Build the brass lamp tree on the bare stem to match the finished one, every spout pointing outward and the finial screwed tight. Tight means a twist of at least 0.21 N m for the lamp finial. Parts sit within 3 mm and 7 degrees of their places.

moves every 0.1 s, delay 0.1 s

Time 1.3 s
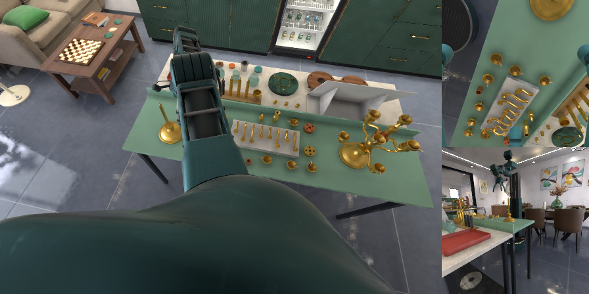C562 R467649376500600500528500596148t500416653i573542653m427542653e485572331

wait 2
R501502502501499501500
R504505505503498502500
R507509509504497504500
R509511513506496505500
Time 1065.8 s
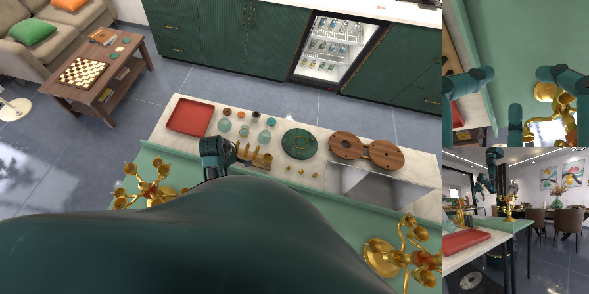C562 R498681322484599494424484437055t500464653i531518652m469518652e502645254

hold
R495500497500498500500
R490500493501496499500
R485500488501494498500
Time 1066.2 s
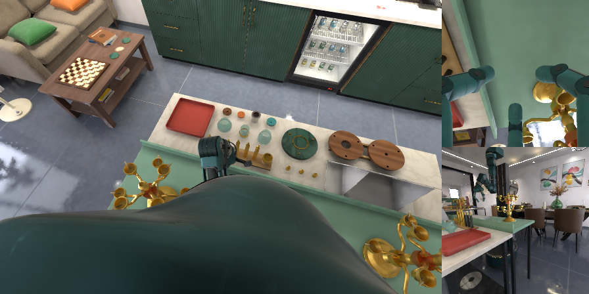C562 R497681321485599493425484436055t500464653i531518652m469518652e502645253

R481501484501493498500
R476501480501490498500
R472501478502488498500
R469500475502486498500
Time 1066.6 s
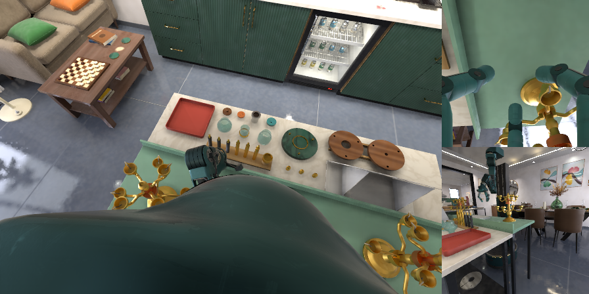C562 R488681314489599494433488427055t500464653i531518652m469518652e503645248

R466501473502485498500
R465502474503486498500
R465504476503488498500
R467506484502492498500
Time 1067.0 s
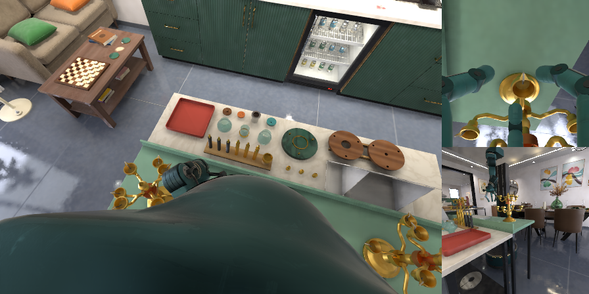C562 R474682304494600497449494414055t500464653i531518652m469518652e507645242

R470509492502497498500
R477510498502502497500
R486511500502503497500
R494512501
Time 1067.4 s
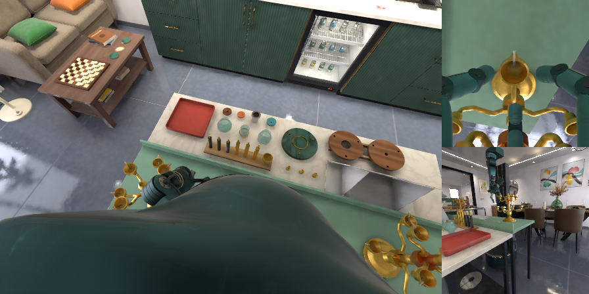C562 R464685301499600500451500413055t500464653i531518652m469518652e506645246

R498511501500501500500
R500507500
hold
hold
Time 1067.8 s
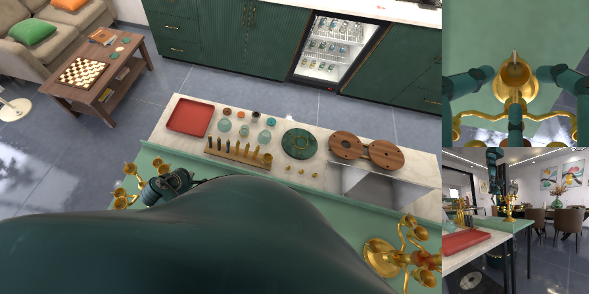C562 R463689301500600500450500413055t500464653i531518652m469518652e505645247

hold
hold
R500502500
R501505501
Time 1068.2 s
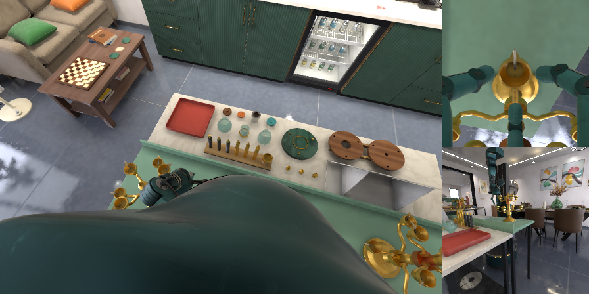C562 R463689301499600500450500413055t500464653i531518652m469518652e506645246

R501508501
R500510500
R500511500
R500511500
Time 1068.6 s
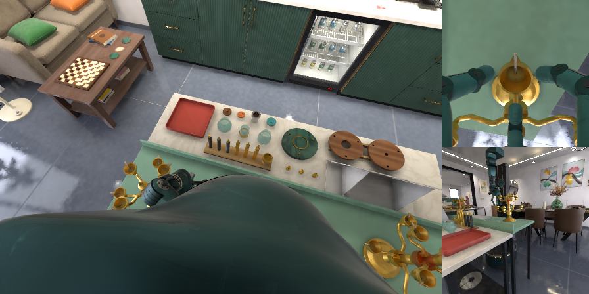C562 R463692301500600500450500413055t500464653i531518652m469518652e506645246

R500511500
R500510500
R500507500
R500505500
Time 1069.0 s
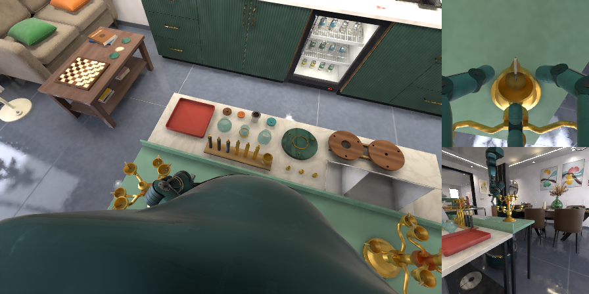C562 R463697301500600500450500413055t500464653i531518652m469518652e506645246

hold
hold
hold
R500501500
R501502499
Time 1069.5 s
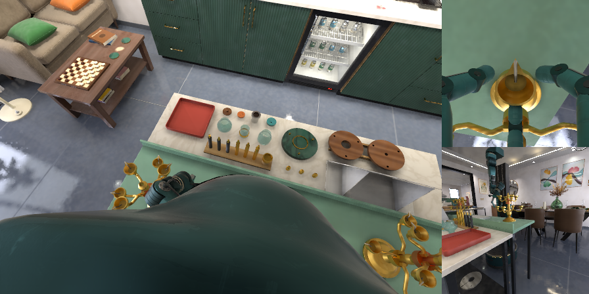C562 R463698301500600500450500413055t500464653i531518652m469518652e506645246

hold
hold
hold
Rt500506500i496498501m504498501
hold
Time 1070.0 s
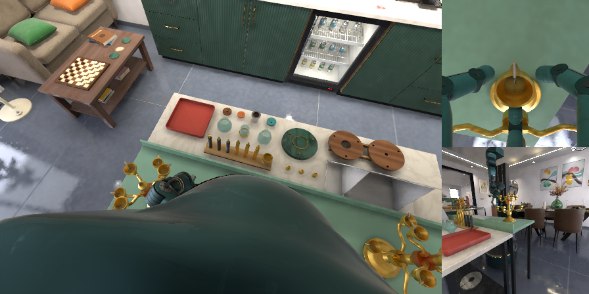C562 R463698301499600500450500413054t500464653i531518652m469518652e507645245

Rt500506499i496498500m504498500
Rt500506500i495497500m501499500
Rt500505500i495497500
Rt500499500i495497500
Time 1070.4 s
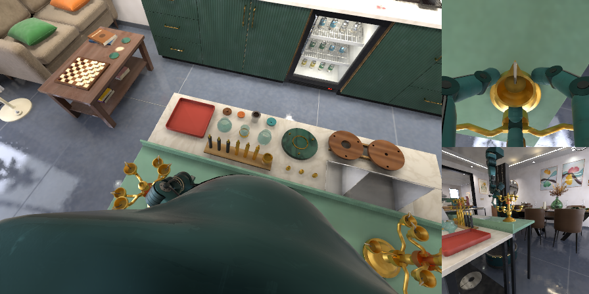C562 R463698301500600500450500413044t500471653i525515653m472516653e507645245

Rt500504498i496498498m505497498
Rt500510497i491495496m512493496
Rt500514495i486492493m517490493
Rt500515494i484491492m518489492
hold
R500499499i484491493m517490493
R500500498500501500500t500514495
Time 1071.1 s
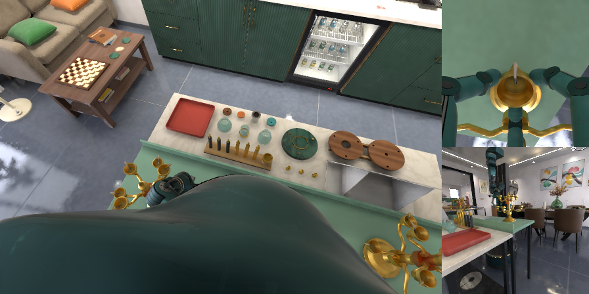C562 R463698301499600500450500413040t500473652i524514652m473515652e507645245

R500500497500502500500
R500500497500502500500
R500500497500503500500
R500500496
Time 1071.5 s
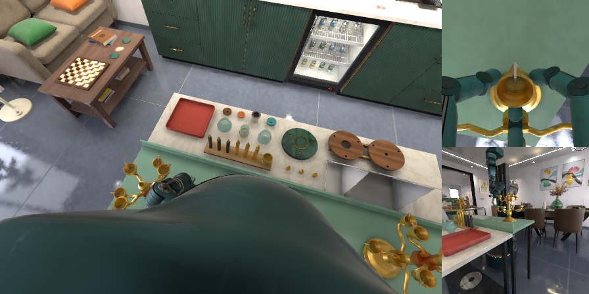C562 R463698300499600501448500415040t500472652i524514652m473515652e507645245

R500500496499502499500
hold
hold
hold
